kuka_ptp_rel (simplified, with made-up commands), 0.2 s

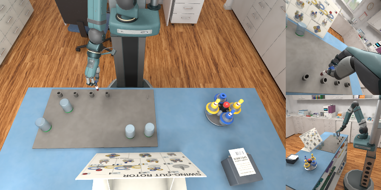R joints 22 23 136 -16 -1, 478 -155 156, 0 -1 -100, 93 -37 1, 7, tips 15 34 124, 21 56 125, 4 56 125. Torso joints 748. Base. Camera 1039 51 862, -56 5 -83, 2 100 4

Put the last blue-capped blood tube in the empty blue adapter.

PTP_REL {A1 -5.83, A2 -1.62, A3 1.98, A4 -0.49, A5 0.30}
GRIP(0.0)
